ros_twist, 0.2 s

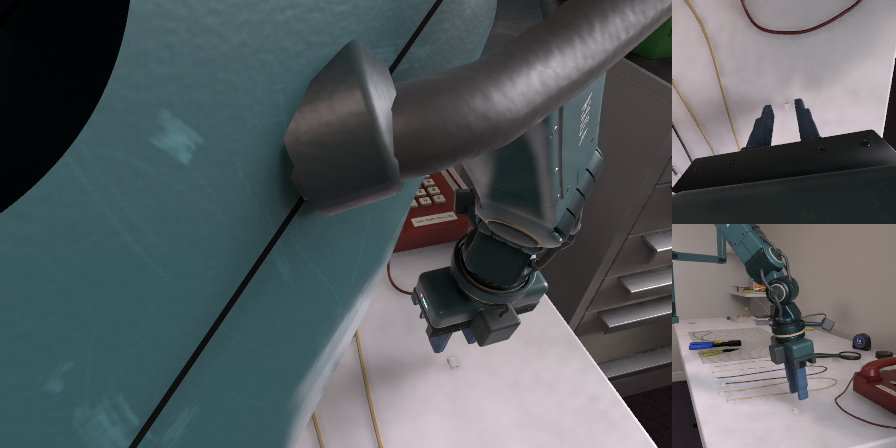R 551 -12 49, 11 13 -98, 74 -67 0, 30. Camera 238 -65 489, 62 41 -67, 53 -85 -3

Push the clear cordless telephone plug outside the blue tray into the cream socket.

twist: {linear: {x: -0.013, y: -0.015, z: -0.018}, angular: {x: 0.48, y: -0.46, z: -0.08}}
gripper: {position: 0.030}
